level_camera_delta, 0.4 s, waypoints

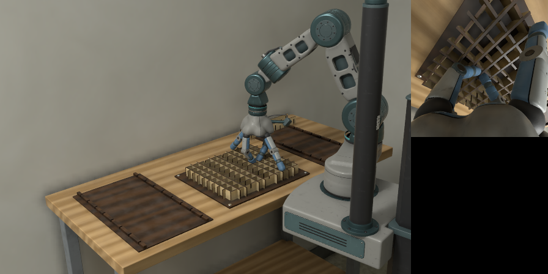R 135 741 1635, -4 100 -3, -79 -5 -61, 1, tips 0 -8 156, 118 0 143, 0 12 157, -118 0 143. Base. Camera 776, -2 37 93, 100 4 0

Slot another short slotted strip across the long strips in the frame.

R502472506500503500530t500480500i505500496m500511500r495500496 B500500500
